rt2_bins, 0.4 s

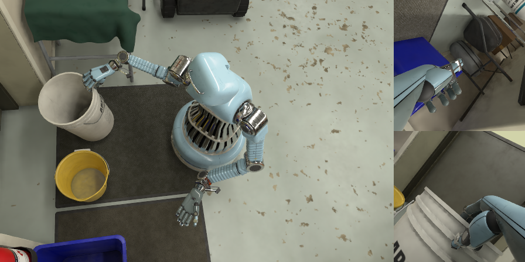R 326 -625 446, 31 -11 -94, 90 -29 33, 1, tips 17 79 125, 24 99 129, 7 94 129, -12 100 122, -28 112 106. L 557 214 469, 51 5 86, -85 -14 51, 0, tips 66 -134 67, 24 -123 113, 5 -129 120, -14 -121 115, -34 -105 97. Camera 856 207 2078, -39 -13 -91, -59 79 14

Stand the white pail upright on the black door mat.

0 83 151 101 113 102 129 255 128 128 128 128 128 128 128 128 128 129 127 128 129 127 128 128 128 128 128 128 128 255 128 128 128 128 128 128 128 128 128 128 128 128 128 128 128
